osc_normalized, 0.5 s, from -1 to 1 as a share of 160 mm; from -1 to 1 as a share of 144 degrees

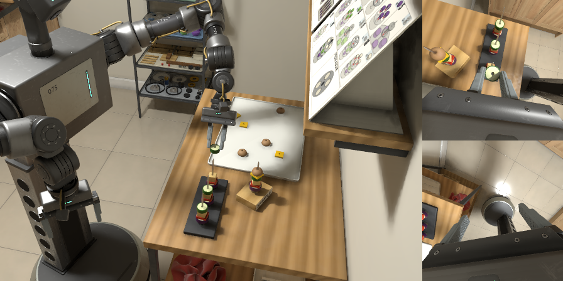R 402 -310 224, 0 0 -100, -57 -82 0, 110. L 541 193 180, 16 -52 -84, -96 -29 0, 32. Base. Camera 1005 -741 1053, -35 69 -63, 88 48 3

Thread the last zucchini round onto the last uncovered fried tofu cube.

[0.000, 0.000, 0.000, 0.000, 0.000, 0.000, -1.00, 0.024, -0.063, -0.006, 0.000, 0.000, 0.000, 1.00, 0.000, 0.000, 0.000]
